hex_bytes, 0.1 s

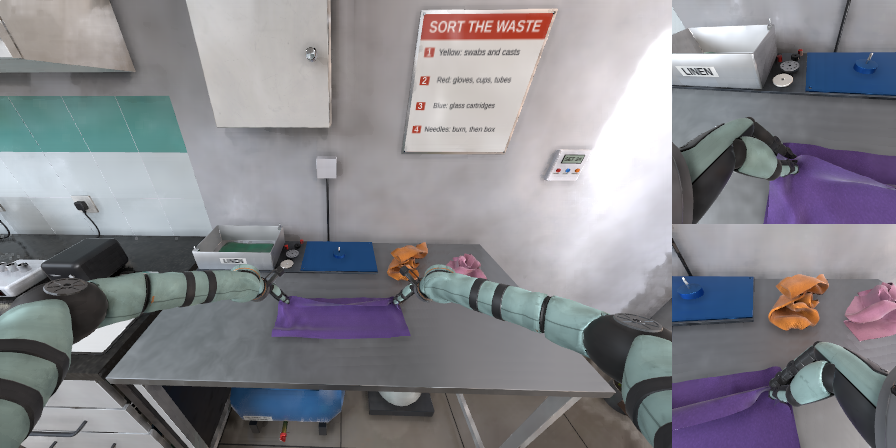R 195 566 499, -60 80 6, 52 33 78, 0, tips 13 32 105, 19 40 105, 3 39 105. L -160 565 499, 61 80 4, 48 -33 -81, 0, tips 12 -33 105, 18 -42 105, 2 -39 105. Base. Head 1 27. Camera 599, 0 50 87, 100 0 0

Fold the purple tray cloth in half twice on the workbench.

7F480C800800800800FFD8008008008008008008008008007FB7F87F6800800800FE3800800800800800800800800800800800800800800
